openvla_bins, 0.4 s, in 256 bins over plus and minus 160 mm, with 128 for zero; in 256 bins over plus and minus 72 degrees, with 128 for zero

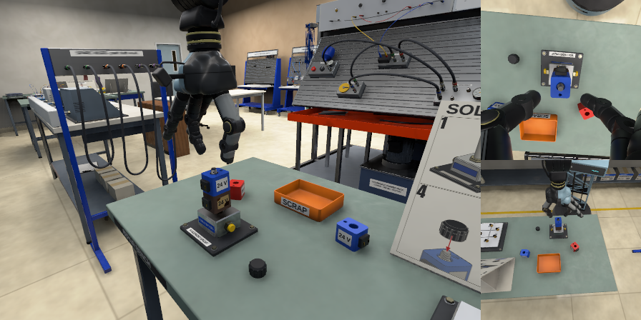R -55 -25 517, 4 94 33, -68 -21 71, 62, tips 0 -44 176, 30 125 157, 0 41 178, -30 124 157. Camera 1135, -4 -94 -33

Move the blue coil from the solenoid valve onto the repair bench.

128 133 130 128 128 128 91 128 130 128 128 128 128 128 124 127 128 128 128
